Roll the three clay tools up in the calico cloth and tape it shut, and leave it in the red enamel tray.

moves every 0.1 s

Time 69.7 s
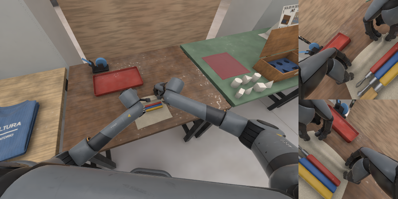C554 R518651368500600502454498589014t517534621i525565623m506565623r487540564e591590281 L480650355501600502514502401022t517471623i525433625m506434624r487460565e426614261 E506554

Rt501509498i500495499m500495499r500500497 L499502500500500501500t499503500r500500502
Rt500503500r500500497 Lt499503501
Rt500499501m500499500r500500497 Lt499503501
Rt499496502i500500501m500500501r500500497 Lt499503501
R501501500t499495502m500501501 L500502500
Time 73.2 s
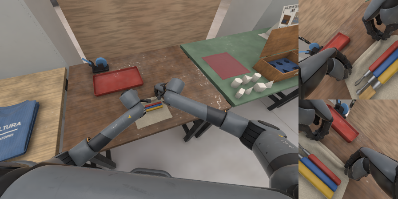C554 R518651367500600502454498589000t518541622i524557624m506555623r486543557e592591280 L481651354500600502514502401000t517455620i524444623m506446622r487459559e426614261 E506554

Rt500499500m500500501r500499500 Lt501498500i500502500m500500501r500499498
Ri500500501m500501501r500499501 Lt500499500r500499498
Rr500499502
Rt500504499i500498499m500498499 L500501500t501496498i500504499m500502499r500499499
Rt501508497i500496498m500496498
Rr500500499 Lt501495498
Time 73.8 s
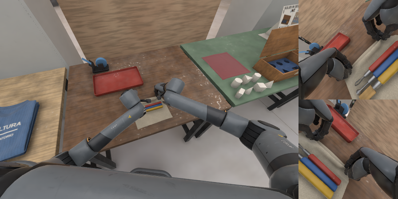C554 R518651367500600502454498589000t517542621i524556624m506553622r487542559e592591280 L481650354500600502514502401000t517455620i524445623m506446622r486457556e426614261 E506554

Rt501507498r500501498
hold
Lt501496499
Rr500500499 L500501500
Ri500495499
hold
R501500500 L500499500
R501499499m500498500 L501498500
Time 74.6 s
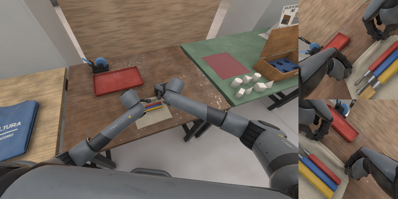C554 R518651367500600501454499589000t517543622i524556624m506553622r486543557e592591280 L481650354500600502514502401000t517455621i524445624m506446622r486457556e426614261 E506554

R501497499t501507497i500495498 L501496500
R500495499501500500500 L501495499
R500494500i500494498m500498499 L500495499
R500495500t501507498 L500495499
R500495499 L500495499t499507503i500499501m500497503r500502507
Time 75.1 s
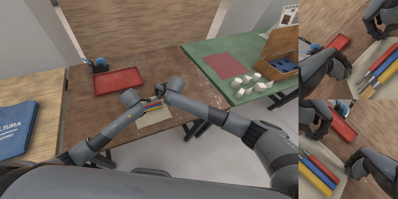C554 R519649367500600502454498589000t517543621i524556624m506552622r486543557e593590280 L481648354500600502514502401000t517455621i524445624m506446622r486457556e426614261 E506554

R499495499 L499495499t499503503i500502501m500500503r500503510
R499496499e502495503 L499496499m500501502
R500496499m500498499e503495502 L500496500t500498501i500505500m500504500
L501497500t501495498i500503499m500503498
Lt501490497i500506498m500505498r500499498
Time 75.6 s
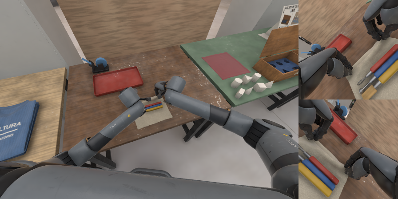C554 R518647366500600502454498589000t517544622i524557624m506552622r486543557e594589280 L481646353500600502514502401000t516459624i524447625m506448625r487460566e426614261 E506554

R500500499 Lt502488496i499506498m500506498r500500497
Lt502486495i499507497m500506497
Lt502488496m500505498r500500497
Lt501491497i500506498m500504498r500500497
Lt502489496m500504498
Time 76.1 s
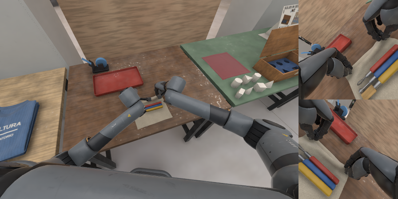C554 R518647366500600502454498589000t517544622i524557624m506551622r486543557e594589280 L481646353500600502514502401000t516457623i524447624m506449624r487460562e426614261 E506554

Lt502490496r500500497
Lt502491497m500503498
Lr500499498
Lt502490497m500504499
Lr500499499
Lt501491497r500499499
Lt501495498i500504499m500502499r500499500
Lr500500502
Lr500501504
